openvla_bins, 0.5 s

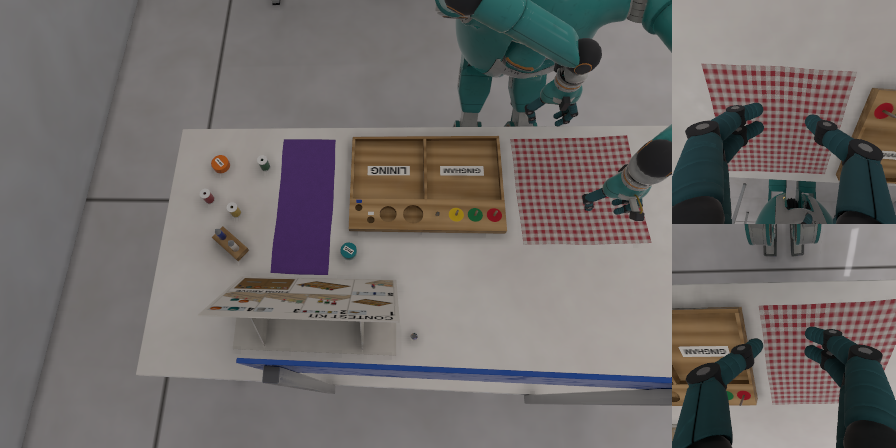R 544 -273 1210, 9 35 93, 100 -1 -9, 46, tips 0 -32 146, 12 31 147, -12 31 147. L 634 -42 1104, 9 35 93, -100 1 9, 46, tips 0 32 145, 12 -31 146, -12 -31 146. Base. Camera 1216, -9 -36 -93

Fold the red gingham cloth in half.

196 127 123 128 128 128 93 128 128 128 128 128 128 128 128 128 134 145 132 128 128 128 93 128 128 128 128 128 128 128 128 128 128 128 128
